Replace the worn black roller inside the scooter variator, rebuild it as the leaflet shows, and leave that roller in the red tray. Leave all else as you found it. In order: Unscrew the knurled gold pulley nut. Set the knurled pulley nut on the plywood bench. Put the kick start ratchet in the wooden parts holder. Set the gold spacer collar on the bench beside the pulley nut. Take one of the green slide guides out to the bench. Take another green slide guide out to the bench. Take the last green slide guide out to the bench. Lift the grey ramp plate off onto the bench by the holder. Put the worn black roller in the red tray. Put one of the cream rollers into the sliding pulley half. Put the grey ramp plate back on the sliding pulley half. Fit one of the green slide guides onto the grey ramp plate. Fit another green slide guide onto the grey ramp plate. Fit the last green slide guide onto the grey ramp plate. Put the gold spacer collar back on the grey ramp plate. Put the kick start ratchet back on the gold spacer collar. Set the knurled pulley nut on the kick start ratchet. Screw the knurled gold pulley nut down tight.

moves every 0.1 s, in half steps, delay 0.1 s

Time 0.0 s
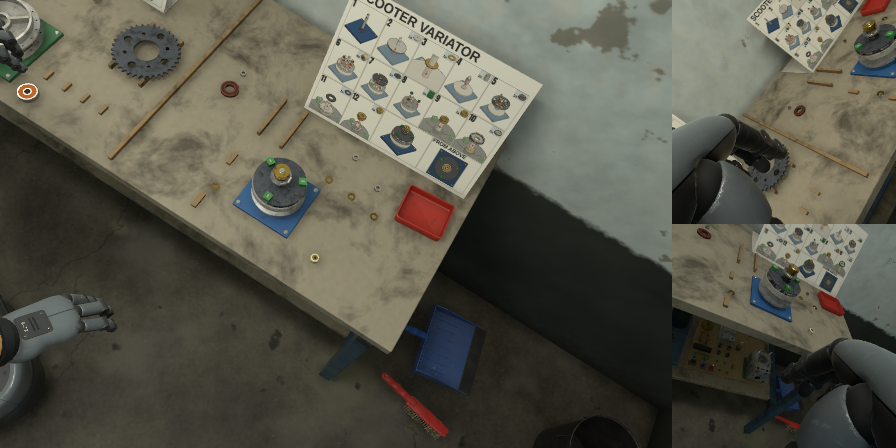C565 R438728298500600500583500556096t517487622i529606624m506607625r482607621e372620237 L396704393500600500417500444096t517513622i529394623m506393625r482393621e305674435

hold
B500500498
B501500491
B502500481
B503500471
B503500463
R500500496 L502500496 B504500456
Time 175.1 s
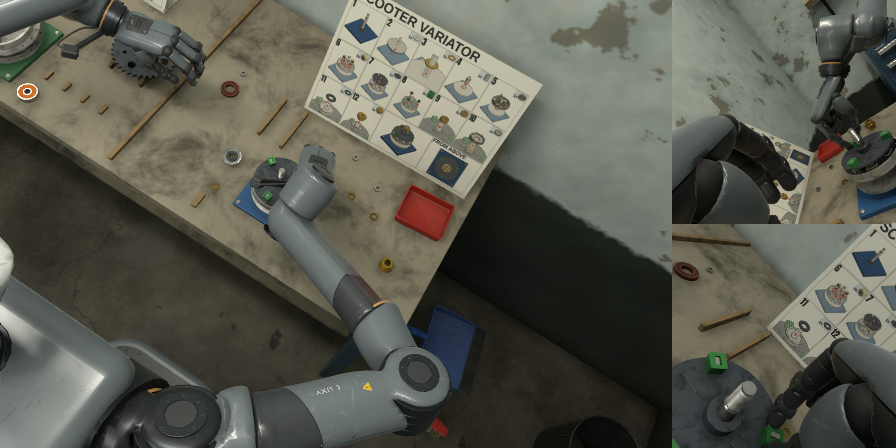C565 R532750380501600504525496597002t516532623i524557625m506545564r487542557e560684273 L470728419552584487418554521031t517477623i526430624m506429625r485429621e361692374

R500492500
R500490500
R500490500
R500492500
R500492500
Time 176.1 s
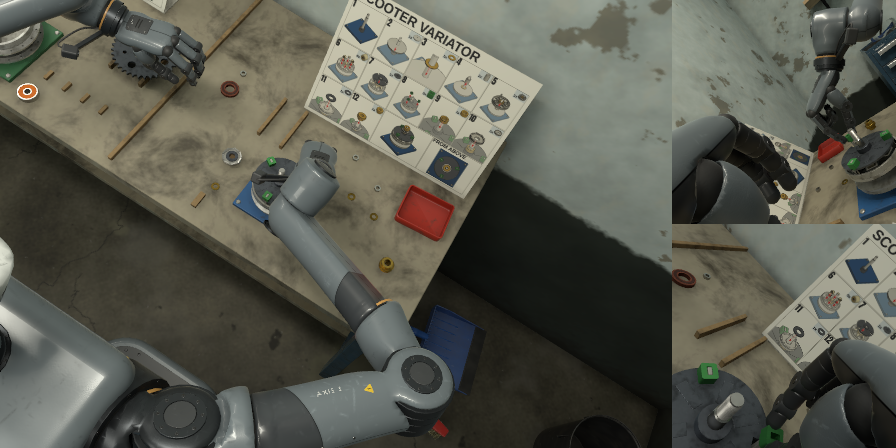C565 R532746380501600504525496597003t516531623i524556625m506545563r487542557e561682273 L470728419552584487418554521031t517477623i526430624m506429625r485429621e361692374

R500494500
R500494500
hold
hold
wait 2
R509500493502502500500
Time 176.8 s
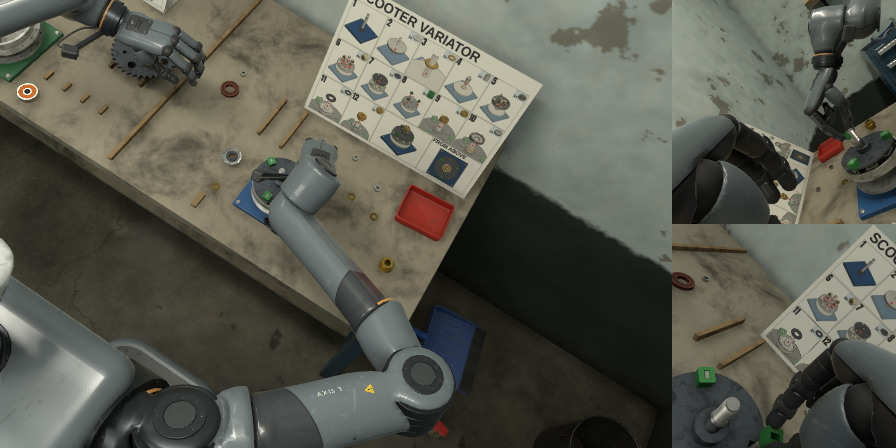C565 R532744380501600504525496597003t516531623i524556625m506545563r487542557e561681272 L470728419552584487418554521031t517477623i526430624m506429625r485429621e361692374

R519498485502504500500
R532498478500508500500
R540500471500512500500
R549504466500514500500
R553510462500514500500
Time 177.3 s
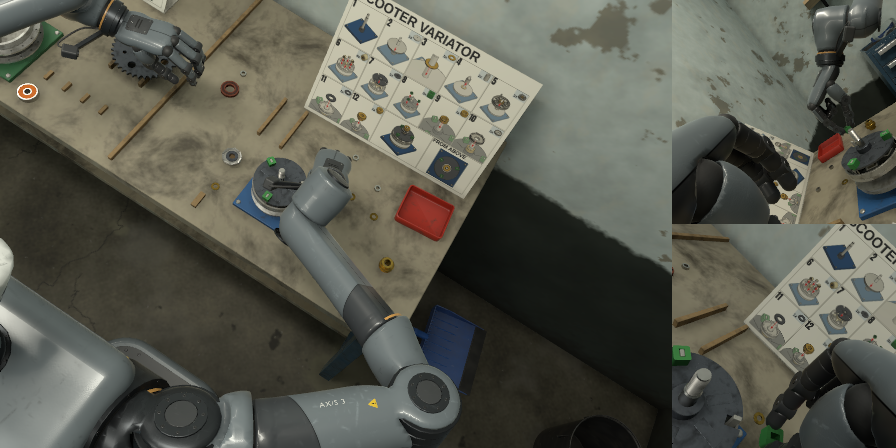C565 R539744375501600505532495595003t516531623i524556625m506545563r487542557e562680267 L470728419552584487418554521031t517477623i526430624m506429625r485429621e361692374

R555518462500514500500e503492462
R553526460500514500500e503492464
R553530462500512500500
R553532462500512500500t504510498r500501500
R553528462500514498500
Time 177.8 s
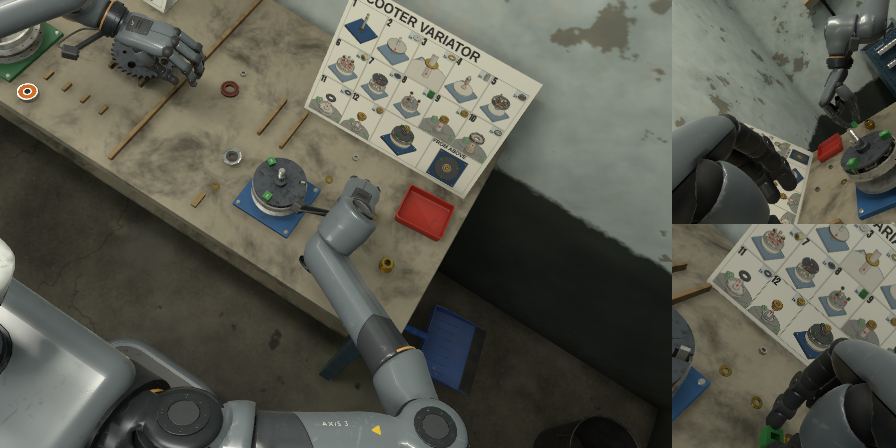C565 R554750365501600505544495590003t516531623i524556625m506545563r487542557e563679256 L470728419552584487418554521031t517477623i526430624m506429625r485429621e361693374

R551532460498514500500
R545534465500512500500
R538540473500510500500
R523546484
R511548493
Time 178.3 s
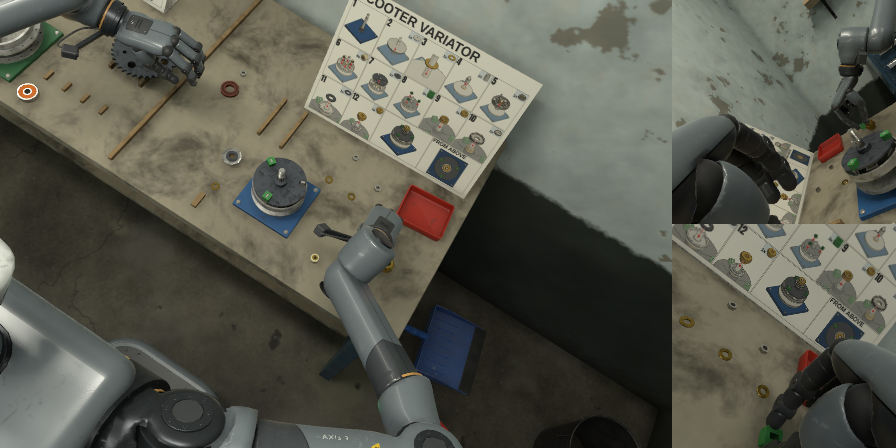C565 R566760356502600504553495585003t517531624i524556625m506545563r486543557e563680249 L470728419552584487418554521031t517477623i526430624m506429625r485429621e361693374

R502540496
R500528498
R498514500
hold
hold
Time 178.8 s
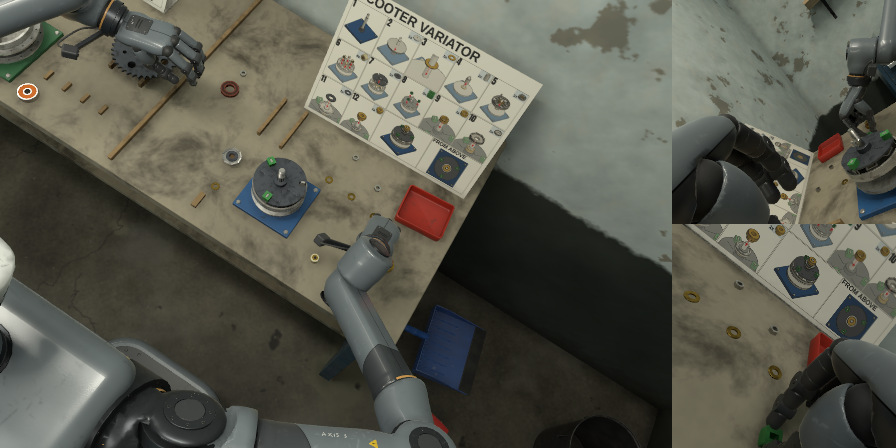C565 R567768355502600504553495585003t517531624i524556625m506545563r486543557e562686250 L470728419552584487418554521031t517477623i526430624m506429625r485429621e361693374

hold
R500500500
hold
R500502500
Rt502511497i499490497
R500502500
R500502500
hold
R500502500
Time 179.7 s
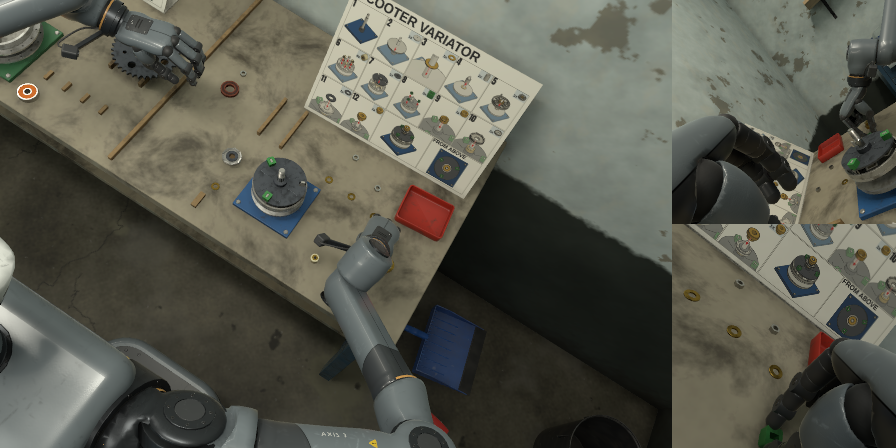C565 R567769355502600504553495585003t517531624i524556626m506545563r486543557e562686250 L470728419552584487418554521031t517477623i526430624m506429625r485429621e361693374

hold
R500502500
R500504500
hold
R500500500
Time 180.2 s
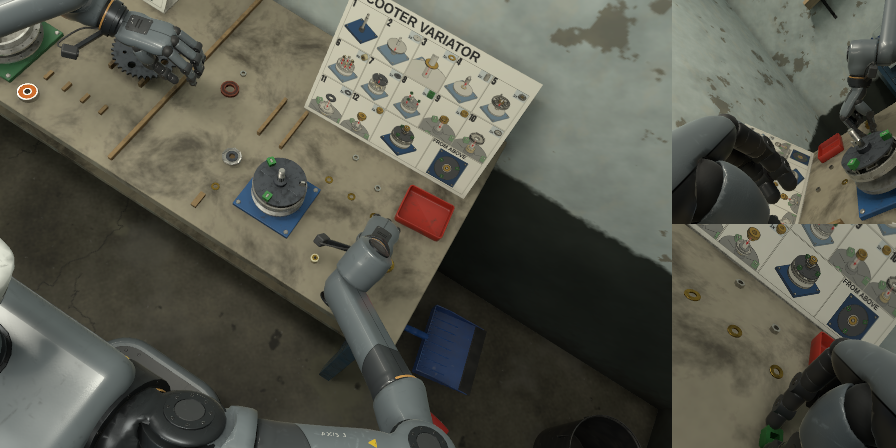C565 R567769356502600504553495585003t516531624i524557626m506545563r486543557e562686250 L470728419552584487418554521031t517477623i526430624m506429625r485429621e361693374

hold
R500500500
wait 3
Rt502506499i500494498
Rt500501500i500499500
Rt500499500i500501500
Rt500499500i500502500
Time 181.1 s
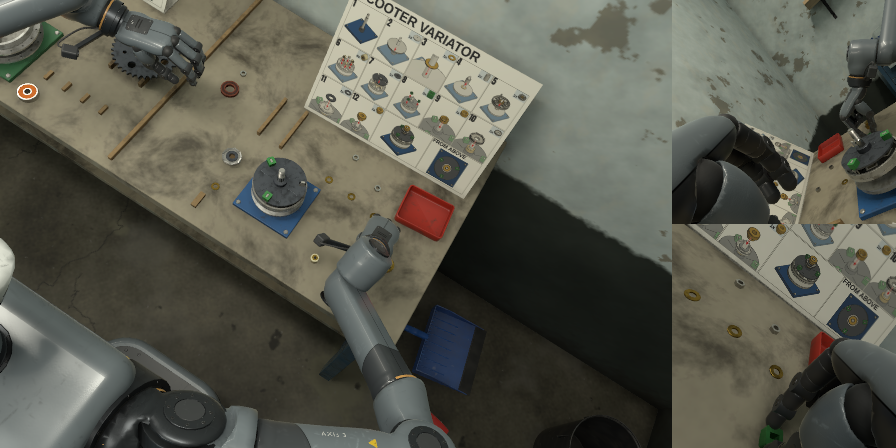C565 R567769356502600504553495585004t516531624i524557626m506545563r486543557e562686250 L470728419552584487418554521031t517477623i526430624m506429625r485429621e361693374

Rt500498500i500502500
Rt500497500i500502500
Rt501493499i501509499m500499503r500499503
Rt501493500i501510499m500500506r500498506
Rt501496500i501508499m500500506r500498507
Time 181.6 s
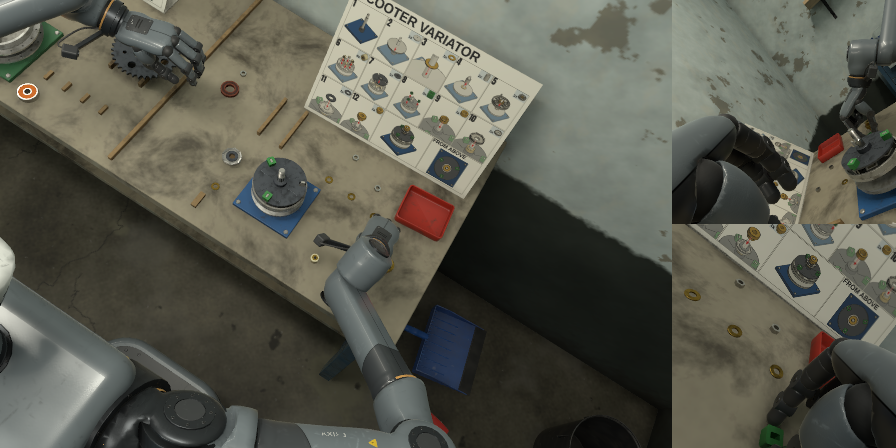C565 R567769356502600504553495585009t516527624i525561626m506545564r486543557e562686250 L470728419552584487418554521031t517477623i526430624m506429625r485429621e361693374

Rt500501500i500503500m500500506r500499505
Rt500502500m500500505r500500504
Rm500499505r500500503
hold
hold
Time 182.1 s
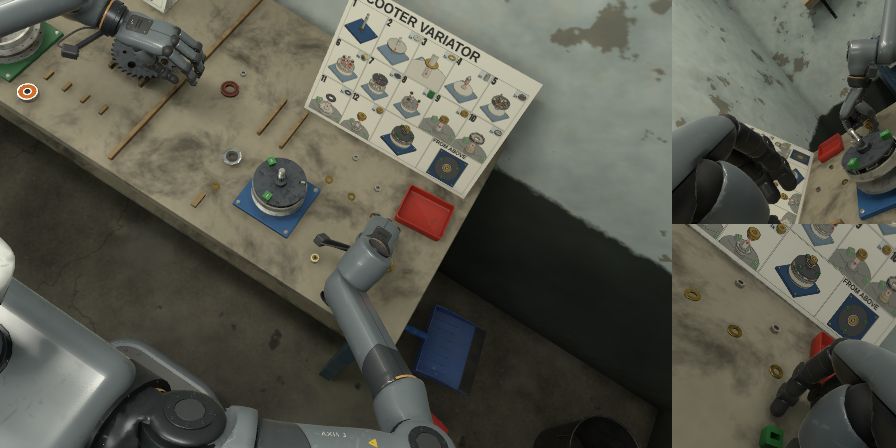C565 R567769356502600504553495585015t517524624i525569625m506544573r487541566e562686250 L470728419552584487418554521031t517477623i526430624m506429625r485429621e361693374

R500488500
R498476500
R498460500500502500500
R496452500500500500500
R484452505500488500500
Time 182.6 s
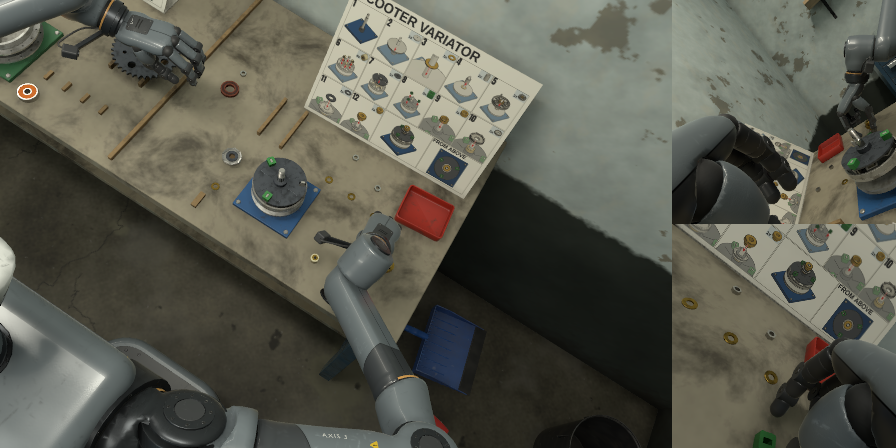C565 R567764355502600504554495584015t517525624i525568625m506543575r487541567e562684249 L470728419552584487418554521031t517477623i526430624m506429625r485429621e361693374

R471458508500474500500
R465462509500468500500
R463466509500468500500
R461468509500466500500
R459468509500466500500
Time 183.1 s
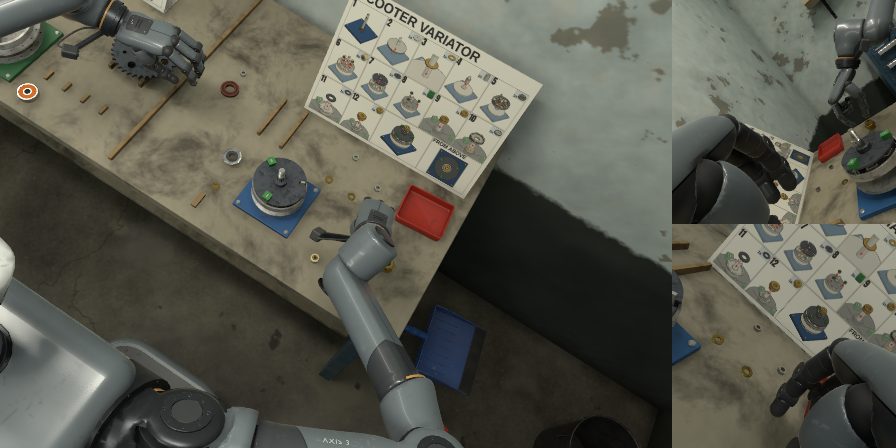C565 R559753357502600505534495594015t517525624i525568625m506543575r487541567e563677247 L470728419552584487418554521031t517477623i526430624m506429625r485429621e361693374

R459470511500466500500
R459470511500466500500
R459468511500466500500
R459470511500468500500
R455478512498468502500e500476522
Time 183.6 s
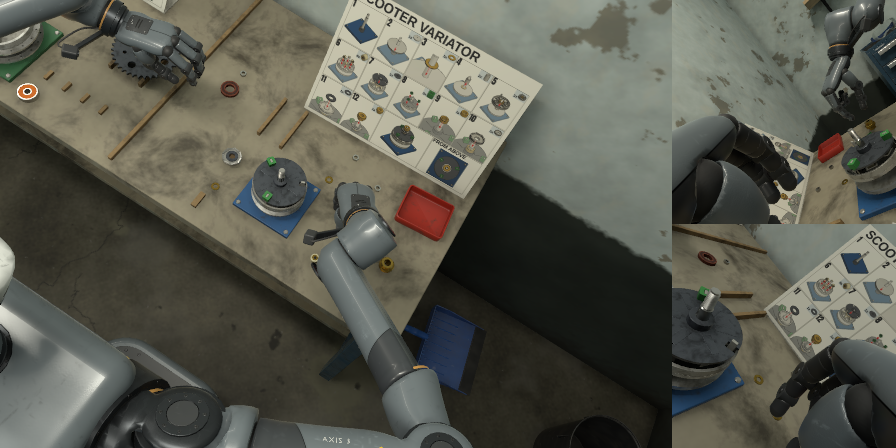C565 R548744360501600505502495600015t517525624i525568625m506543575r487541567e563671249 L470728419552584487418554521031t517477623i526430624m506429625r485429621e361693374

R451484516498466502500
R450490518500466500500
R448498518500466500500
R448498520500466500500
R446498520500466500500
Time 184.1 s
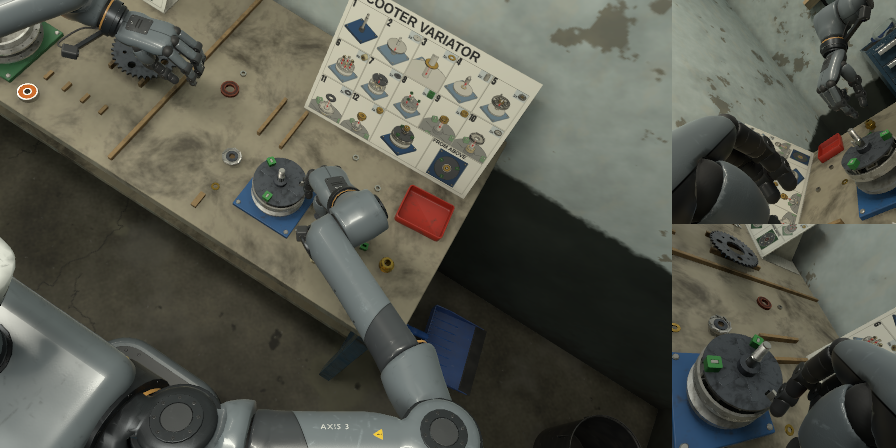C565 R535741365499600505471495596015t517525624i525568625m506543575r487541567e563668256 L470728419552584487418554521031t517477623i526430624m506429625r485429621e361693374

R446496520500466500500
R446496520500468500500
R448498520500468500500
R452502518500468500500
R461510515500474500500e493508542
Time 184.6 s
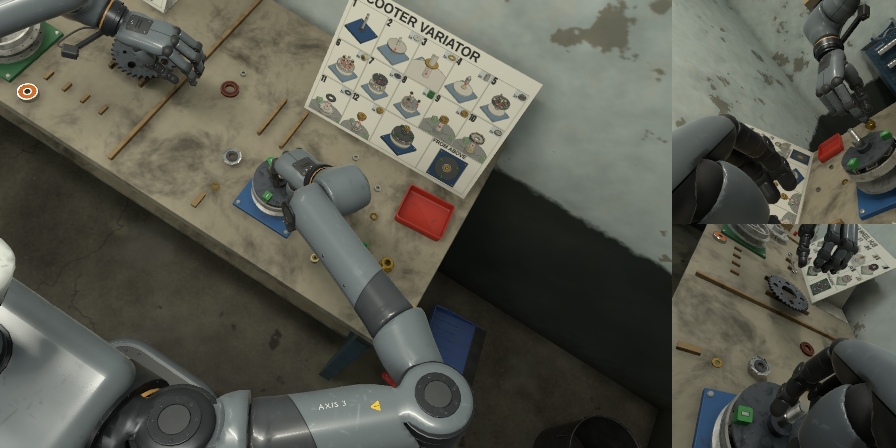C565 R521740370498600504443495582015t517525624i525568625m506543575r487541567e562669267 L470728419552584487418554521031t517477623i526430624m506429625r485429621e361693374

R473520510500484500500
R488526505500492500500
R496524500
R500514498
hold
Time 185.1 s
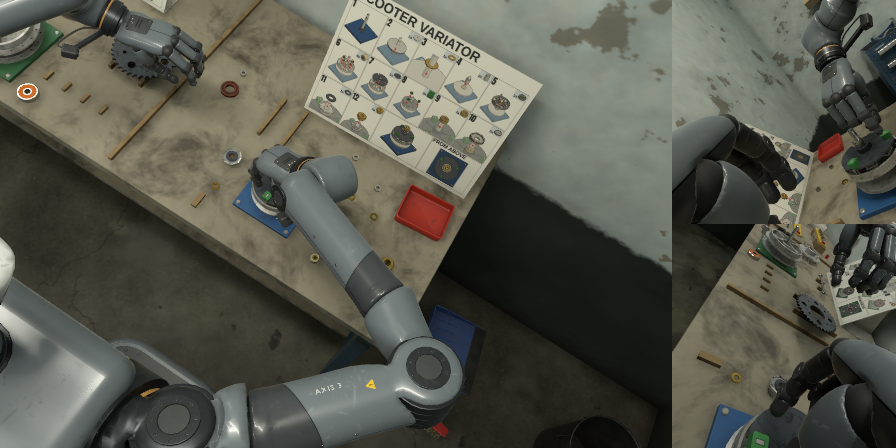C565 R514745373497600503432496573015t517525624i525568625m506543575r487541567e561672274 L470728419552584487418554521031t517477623i526430624m506429625r485429621e361693374

hold
hold
R500502500
R500506500
R500510500
R500510500
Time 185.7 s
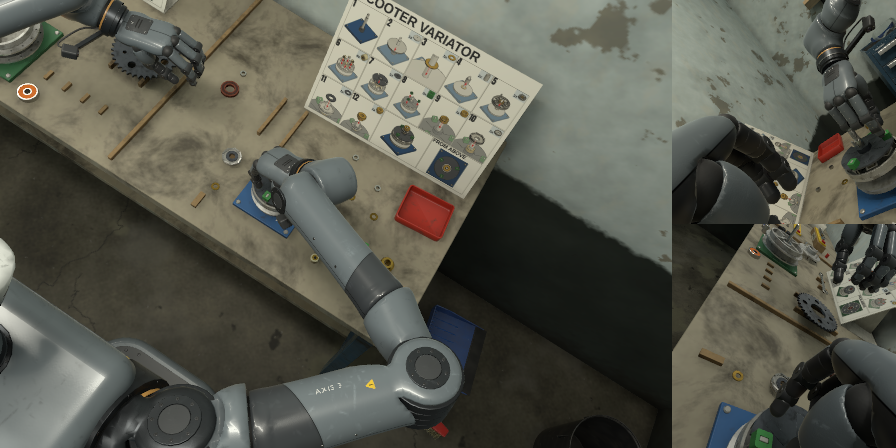C565 R514746372497600503432496573015t517525624i525568625m506543575r487541567e561673274 L470728419552584487418554521031t517477623i526430624m506429625r485429621e361693374

R498512500
R498512498
R500508498
R500510500
hold
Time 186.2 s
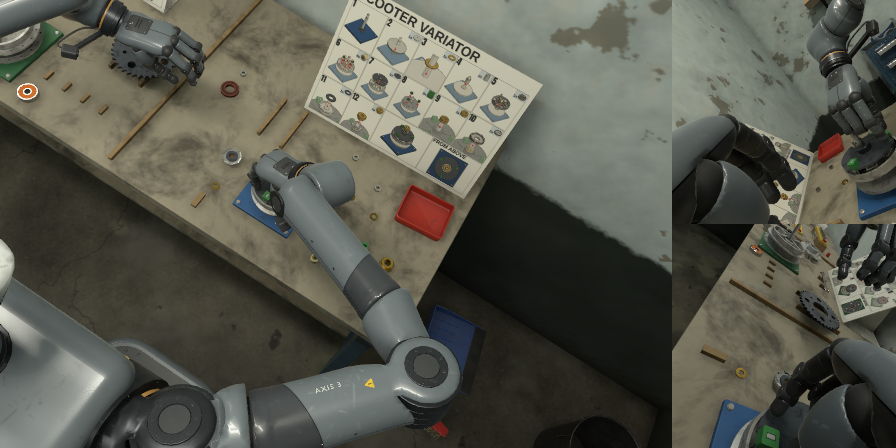C565 R514749372497600504432495573015t517525624i525568625m506543575r487541566e561674274 L470728419552584487418554521031t517477623i526430624m506429625r485429621e361693374

R502508500498500502500
hold
Rr500500502
hold
R502504498500500498500
R502500498504500496500r500500502
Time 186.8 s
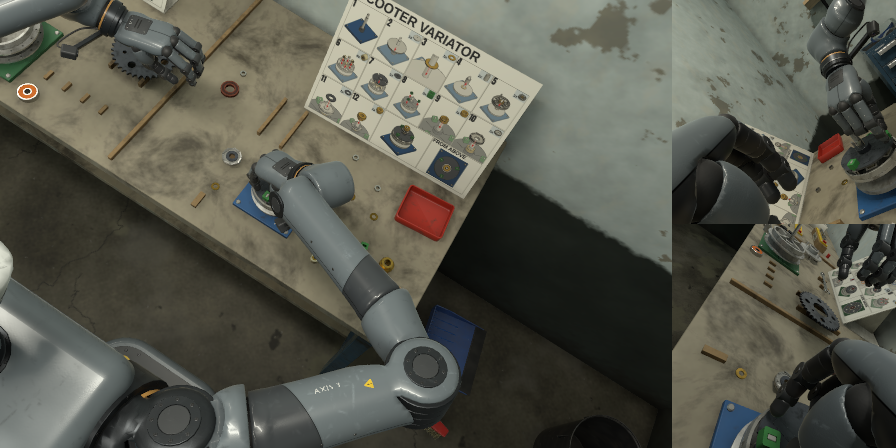C565 R514749372497600504432495573015t517525624i525568625m506543575r487540566e561674275 L470728418552584487418554521031t517477623i526430624m506429625r485429621e361693374

R500496498510502495500
R500494498515502491500
R498496496517500489500r500500499
R496500496517500489500
R496502496513500491500
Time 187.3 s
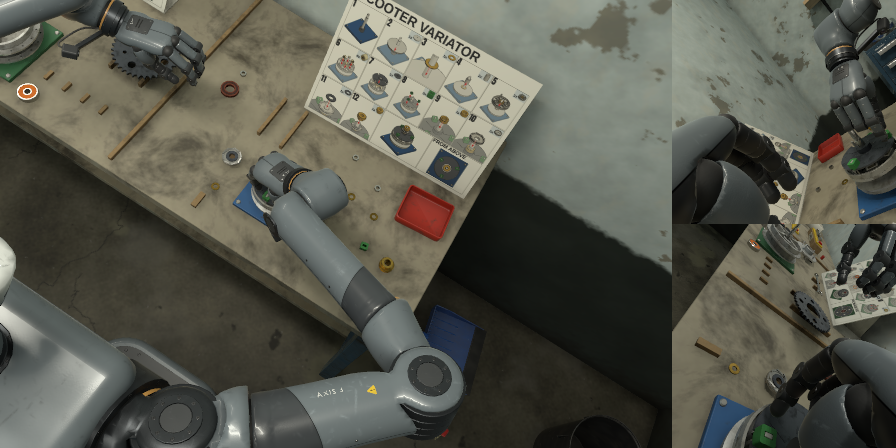C565 R514748372504599515432492573015t517525624i525568625m506543575r487540568e562674271 L470728419552584487418554521031t517477623i526430624m506429625r485429621e361693375

R498502498508500495500
hold
R500500500502500498500
hold
hold
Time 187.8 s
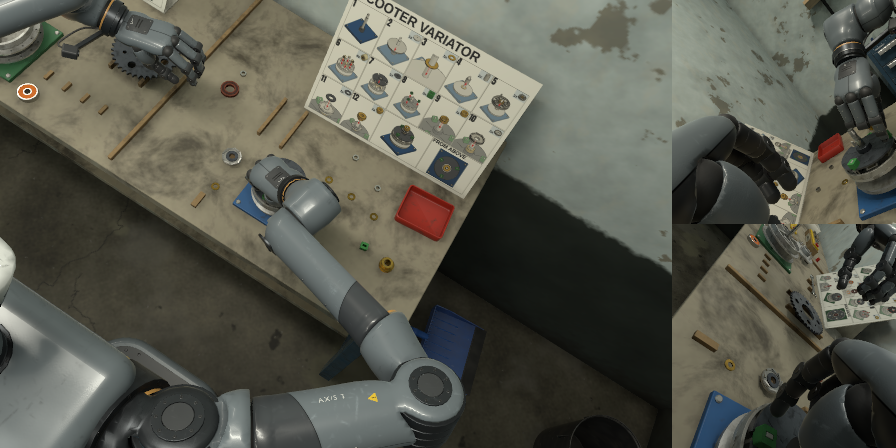C565 R514748372509597522432490572015t517525624i525568625m506543575r487540567e562676268 L470728419552584487418554521031t517477623i526430624m506429625r485429621e361693374

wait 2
R500502500
hold
R500502500
R500502500
R500504500
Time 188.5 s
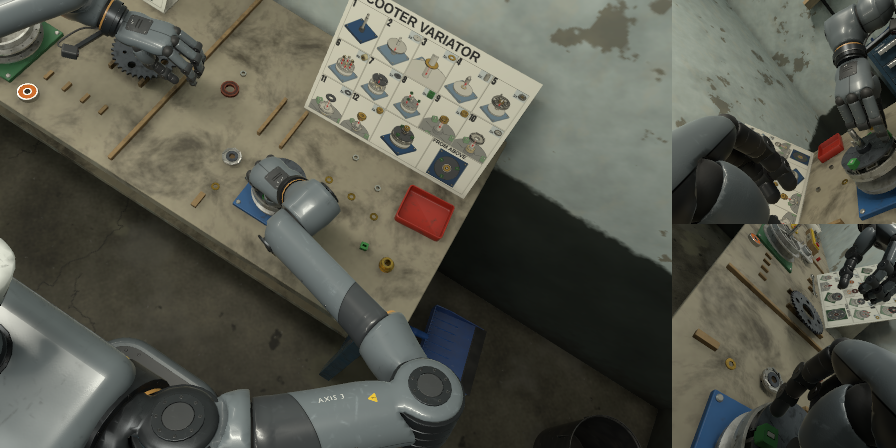C565 R514749372509597522432490572015t517525624i525568625m506543575r487540567e562677268 L470728419552584487418554521031t517477623i526430624m506429625r485429621e361693374

R500502500500498500500
R500502500
hold
hold
hold
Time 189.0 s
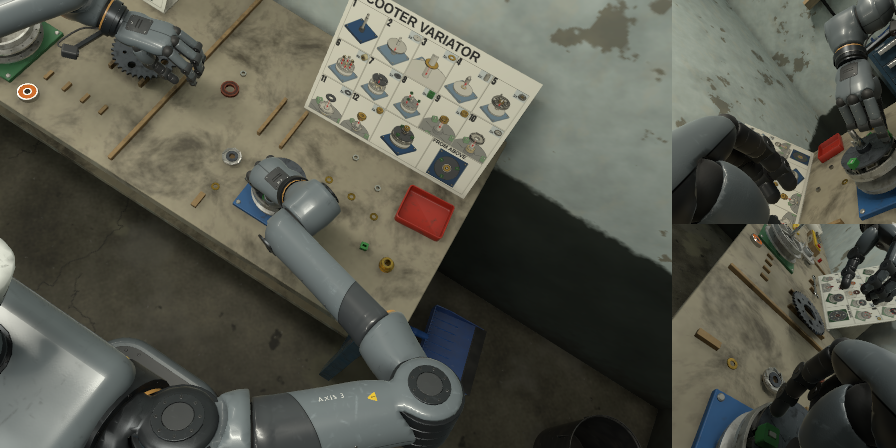C565 R514749372509597522431490572015t517525624i525568625m506543575r487540567e562677268 L470728419552584487418554521031t517477623i526430624m506429625r485429621e361693374

R500502500498502498500
R500502500494502496500
Rt500499500
hold
hold
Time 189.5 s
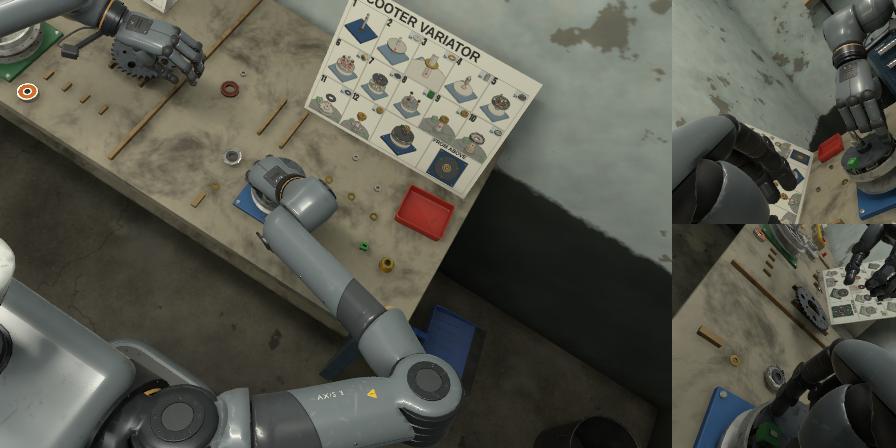C565 R514750372511597519431494572014t517525624i525568625m506543575r487540567e562677269 L470728419552584487418554521031t517477623i526430624m506429625r485429621e361693374

hold
Rt500505500i499494500
hold
Rt500505500i499494500
Rt500504500i499493500
Rt500504500i499494500
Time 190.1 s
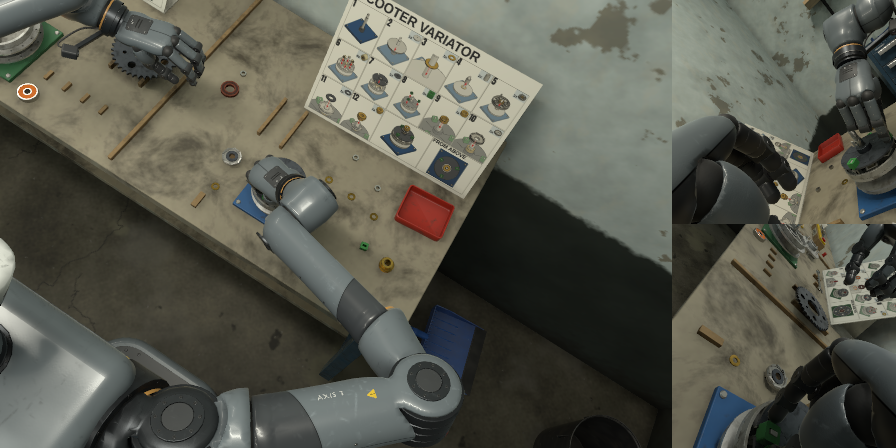C565 R514750372511597519431494572007t517529624i525562625m506543575r487540567e562677269 L470728419552584487418554521031t517477623i526430624m506429625r485429621e361693374

Rt500504500i499493499
Rt501500500i500497499
Rt501504499i500494498m500500499r500500499
Rt501508497i499491496m500500497r500500497
Rt501510497i499490496
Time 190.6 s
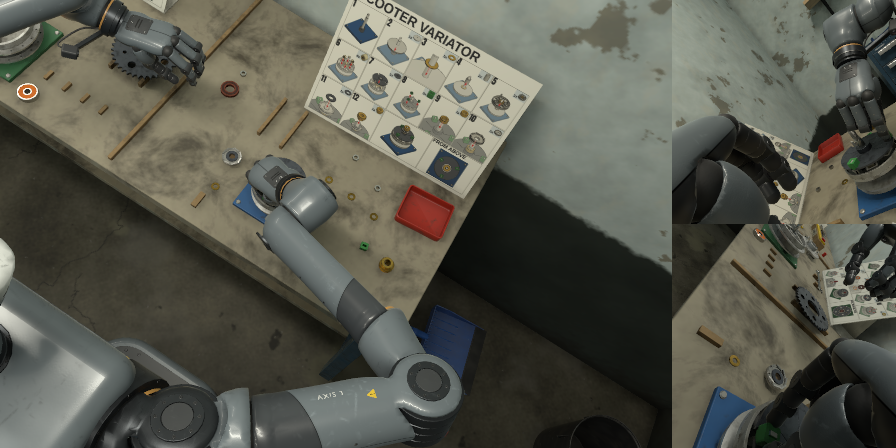C565 R514750372511597519431494572003t517531624i524558625m506544574r487540566e562677269 L470728419552584487418554521031t517477623i526430624m506429625r485429621e361693374

Ri499490496m500500497r500500497
Ri499490497m500500497r500500497
Rm500500497r500500497
R500498500m500500497r500500497
R500496500
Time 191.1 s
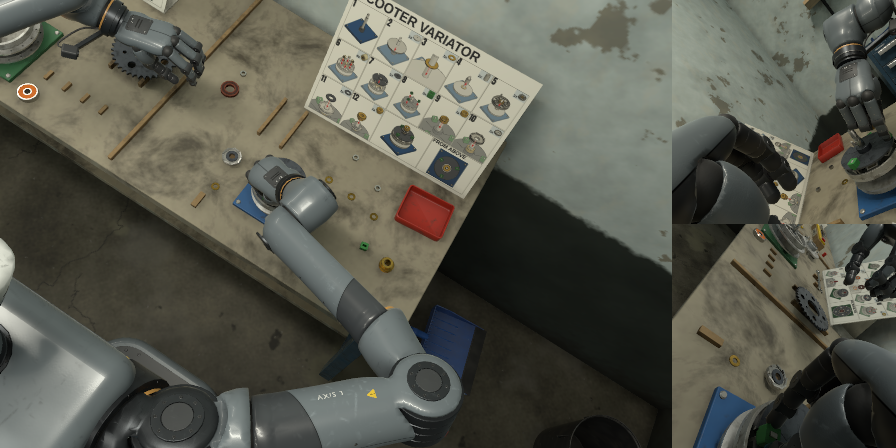C565 R514750372511597519431494572002t516532623i524557625m506544569r487540561e562677269 L470728419552584487418554521031t517477623i526430624m506429625r485429621e361693374

R500494500m500500497r500500497
R500492500
R500490498
R500490498m500501497r500501498
R500490500
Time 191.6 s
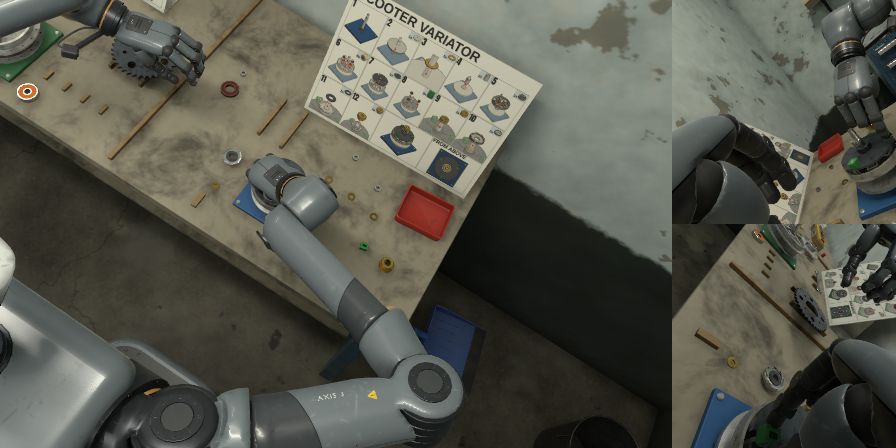C565 R514748372511597519431494573002t516532623i524557625m506544566r487540558e562676269 L470728419552584487418554521031t517477623i526430624m506429625r485429621e361693374

R500492500
R500492500r500502499
R500492500
R500490500
R498492500
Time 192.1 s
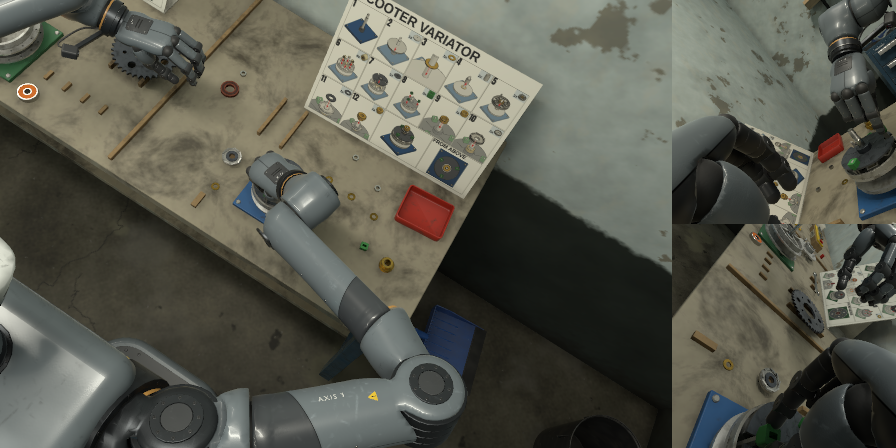C565 R514746372511597520431494572002t516532623i524557625m506545564r486543556e562674269 L470728419552584487418554521031t517477623i526430624m506429625r485429621e361693374

R498494500e500490502
R500494498
hold
R500498500
hold
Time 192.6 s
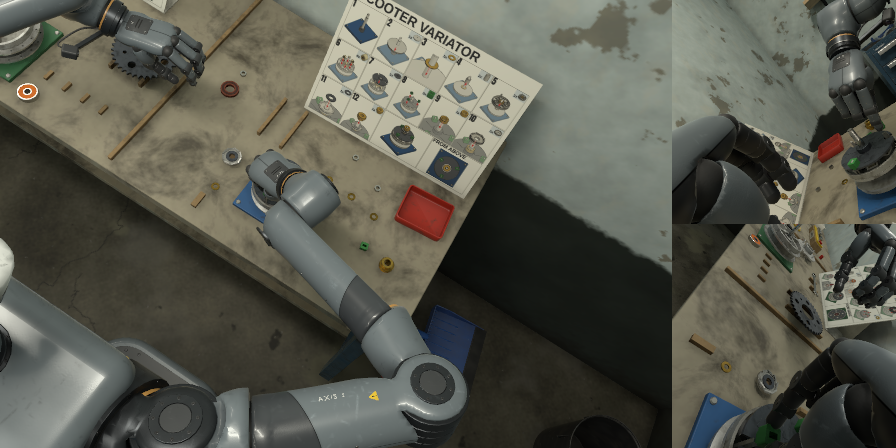C565 R514744372511597519431494572002t516532623i524557625m506545564r486543556e562673269 L470728419552584487418554521031t517477623i526430624m506429625r485429621e361693374

hold
hold
R504498496500506500500t503510498
R511496491500510500500
R515494487500516500500
R519494483500520500500
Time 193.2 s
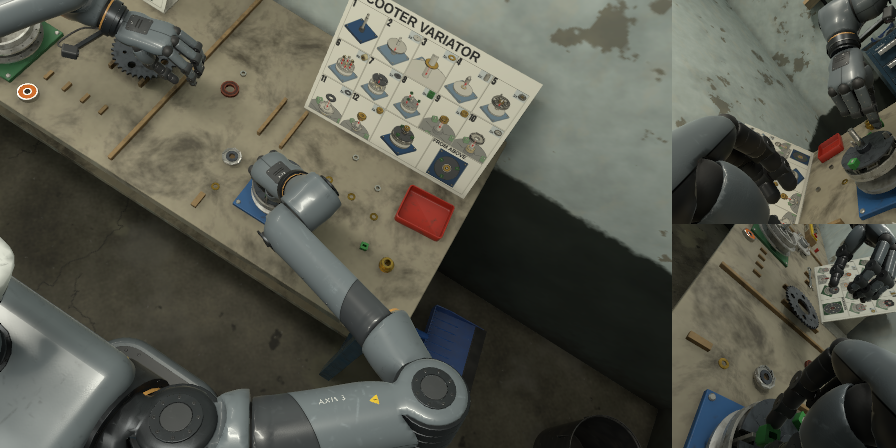C565 R516743371512597519435494576002t516532624i524557625m506545564r486543556e562673267 L470728419552584487418554521031t517477623i526430624m506429625r485429621e361693374

R526492480500524500500
R530492478500528500500
R532494480500530500500
R533500485500528500500
R535502489500528500500
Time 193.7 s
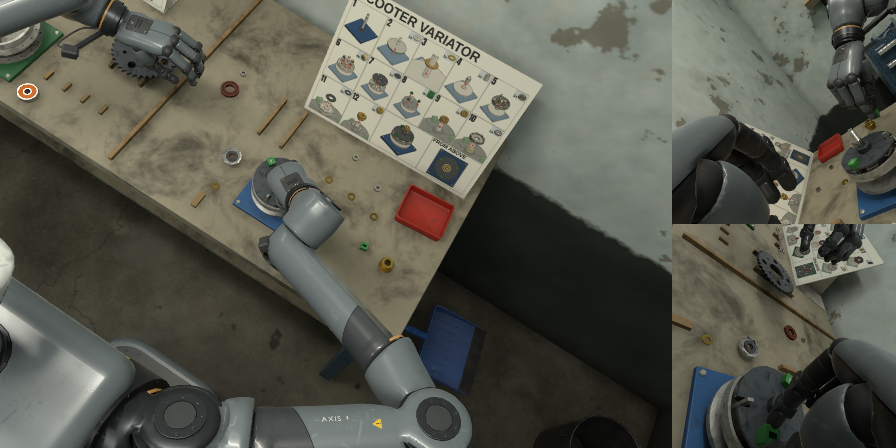C565 R523742366517597515456494590002t516532624i524557625m506545564r486543556e563674259 L470728419552584487418554521031t517477623i526430624m506429625r485429621e361693374

R537504491500530500500
R537506493500530500500
R537508493500528498500
R537506493500528498500
R537504493500530500500
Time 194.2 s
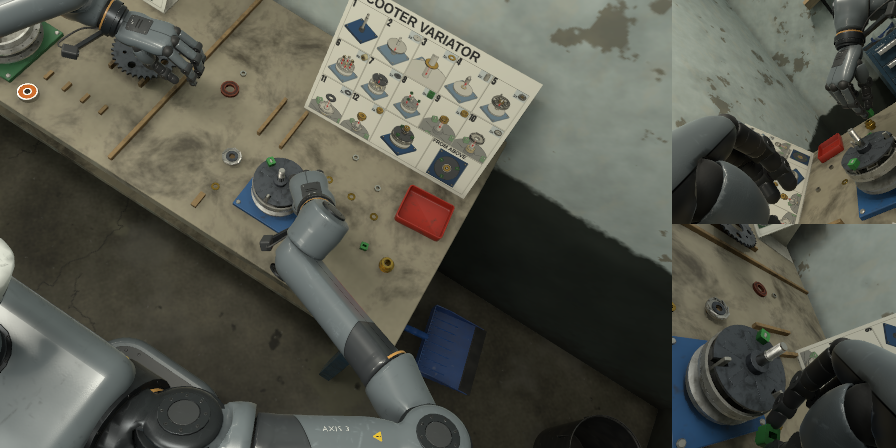C565 R533743363520597510482494598002t516532624i524557625m506545564r486543556e563677254 L470728419552584487418554521031t517477623i526430624m506429625r485429621e361693374

R537504491500530500500
R537504491500528500500
R535506493500528500500e500500498
R535508493500528500500
R534514497500528498500
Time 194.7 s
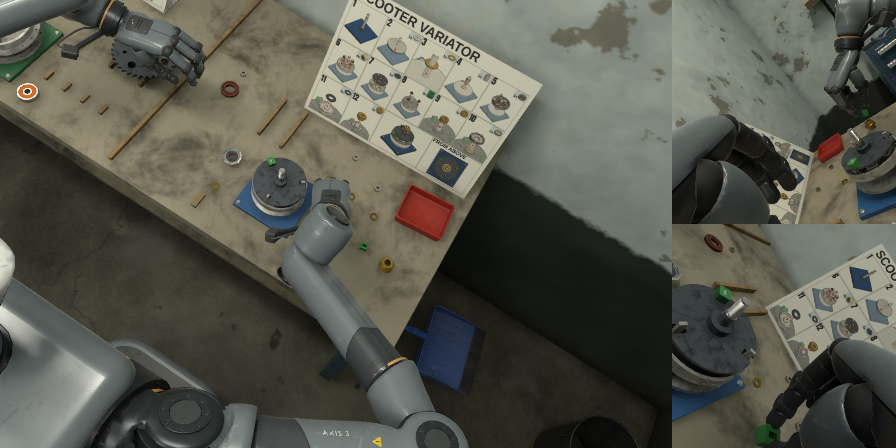C565 R543745361522598504509493599002t516532624i524557625m506545564r486543556e563678252 L470728419552584487418554521031t517477623i526430624m506429625r485429621e361693374

R534522499498530498500
R532526503500530500500
R532530503500530500500
R532530503500528500500
R530530502500528498500
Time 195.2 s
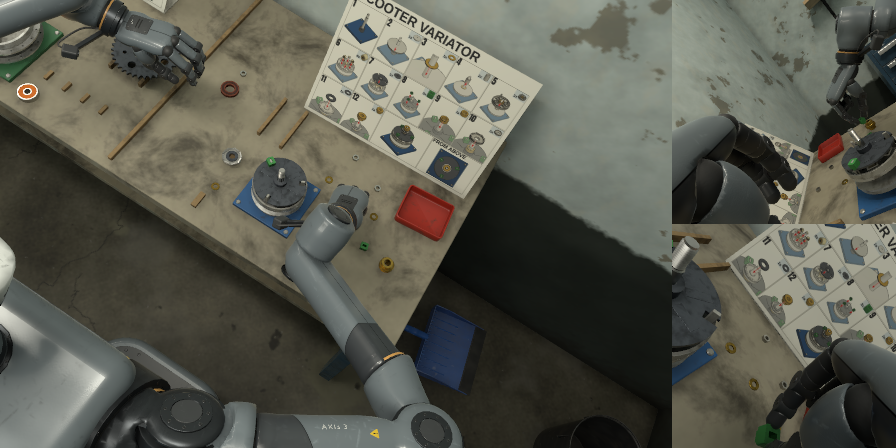C565 R552751361522598498536494593002t516532624i524557625m506545564r486543556e563683255 L470728419552584487418554521031t517477623i526430624m506429625r485429621e361693374

R528536502500526498500
R524542502500524500500
R514546501500514500500e495522516
R504550500
R500542500
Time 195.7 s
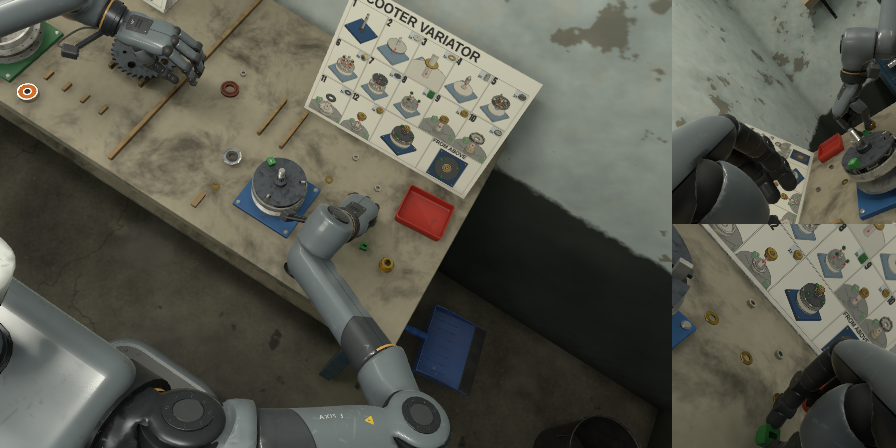C565 R558762361521597493553494584002t516532624i524557625m506545564r486543556e561690260 L470728419552584487418554521031t517477623i526430624m506429625r485429621e361693374

R500530498
R500514500
hold
Rt504510497
hold
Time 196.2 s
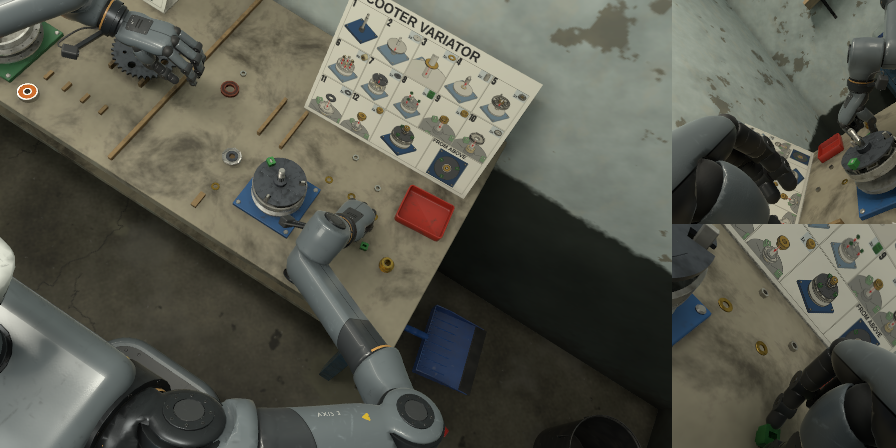C565 R558768361522597494553494585002t516532624i524557625m506545564r486543556e561694261 L470728419552584487418554521031t517477623i526430624m506429625r485429621e361693374

hold
hold
R500500500
R500502500
hold
R500502500
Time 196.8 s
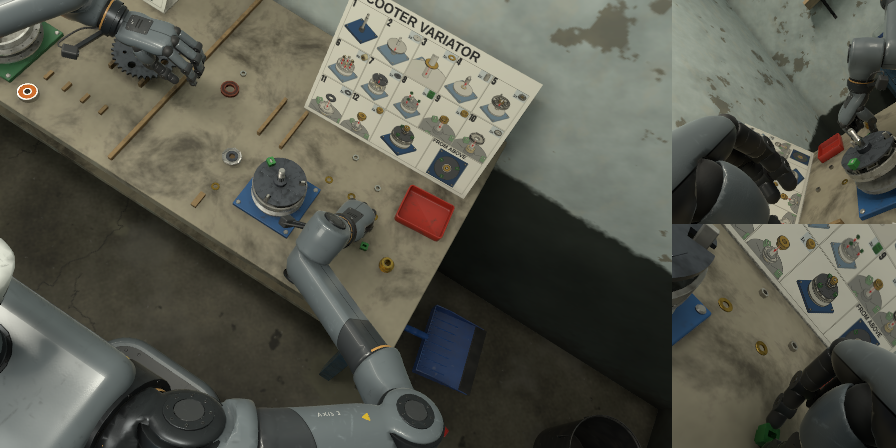C565 R558768361522597494553494585002t517532623i524557625m506545564r486543556e561694261 L470728419552584487418554521031t517477623i526430624m506429625r485429621e361693374

R500502500
hold
R498502500
R498502500
R500502500
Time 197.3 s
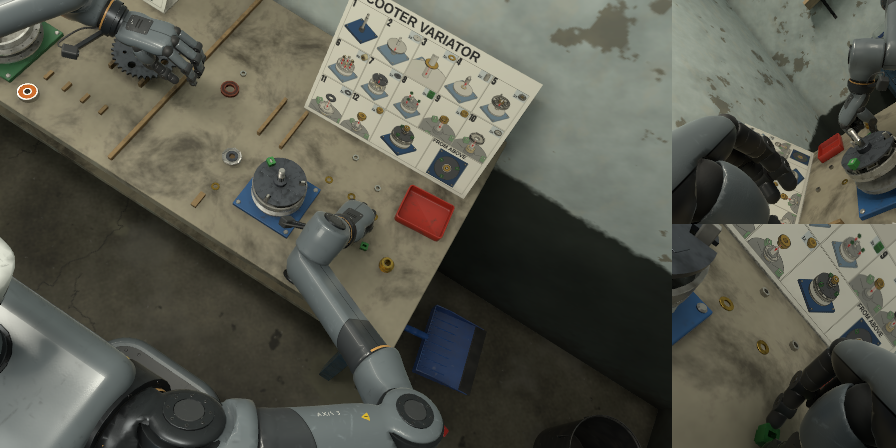C565 R558768361522597494553494585002t517532623i524557625m506545564r486543556e560694261 L470728419552584487418554521031t517477623i526430624m506429625r485429621e361693374

R500504498t501510497
hold
R500500500
hold
hold
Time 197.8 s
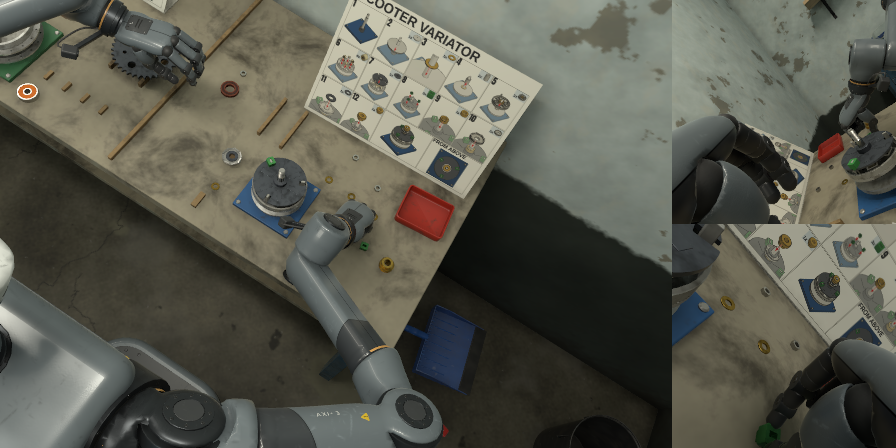C565 R558769361522597494553494585002t516532623i524557625m506545564r486543556e560694261 L470728419552584487418554521031t517477623i526430624m506429625r485429621e361693374

hold
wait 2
Rt502506499i499494498
Rt500501500i500499500
Rt500499500i500501500
Rt500499500i500502500
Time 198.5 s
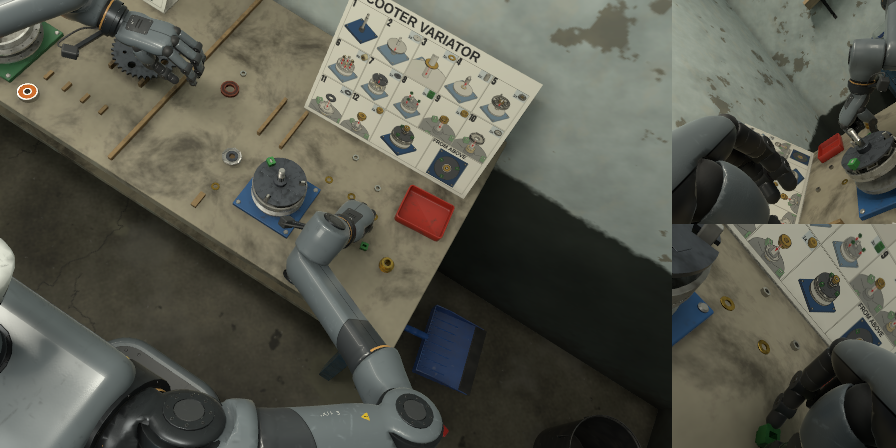C565 R558769361522597494553494585003t516531623i524557625m506545564r486543556e560694261 L470728419552584487418554521031t517477623i526430624m506429625r485429621e361693374

Rt500498500i500502500
Rt500497500i500502500
Rt501493500i501509500m500499503r500499503
Rm500499507r500498506
Rt501497500m500498507r500498507
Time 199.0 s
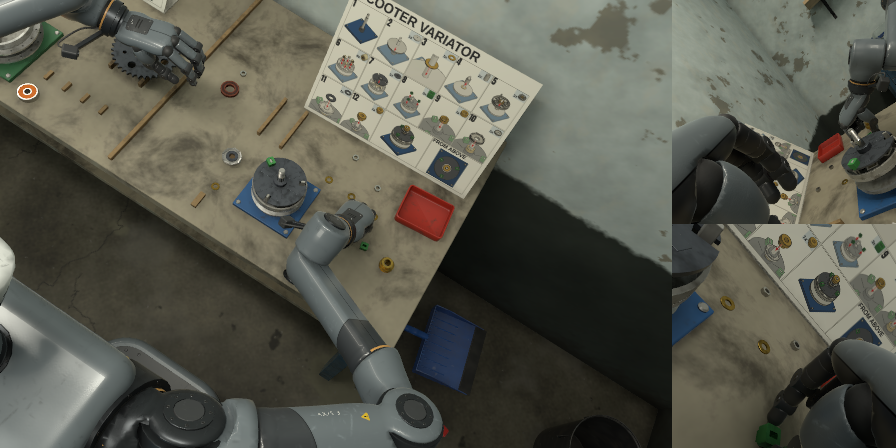C565 R558769361522597494553494585009t516527624i525562626m506544564r486543557e560694261 L470728419552584487418554521031t517477623i526430624m506429625r485429621e361693374

Rm500500506r500498506
Rm500501505r500499505
Ri500500499
hold
Rm500500501
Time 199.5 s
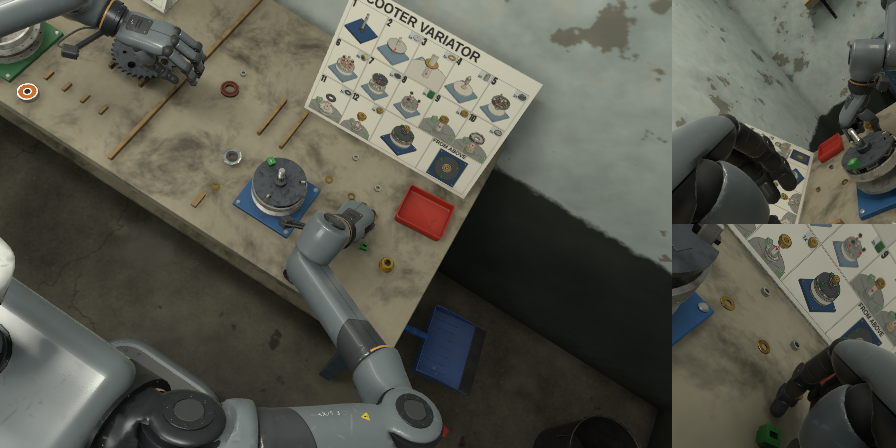C565 R558769361522597494553494585015t516524624i525568625m506544574r487540566e560694261 L470728419552584487418554521031t517477623i526430624m506429625r485429621e361693374

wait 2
R500486500
R500472500
R500458500
R498448502500502500500
R487440509500506500500
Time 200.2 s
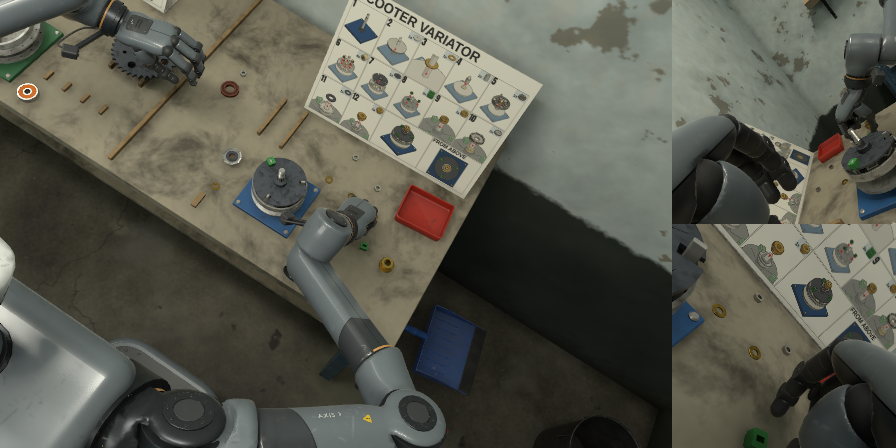C565 R558763361522597494553494585015t516524624i525568625m506544575r487540566e561692260 L470728419552584487418554521031t517477623i526430624m506429625r485429621e361693374

R476436518500510500500
R468438526500514500500
R463438531498516500500e496488552
R459438533498516500500e493488558
R459440533500518500500e489492559
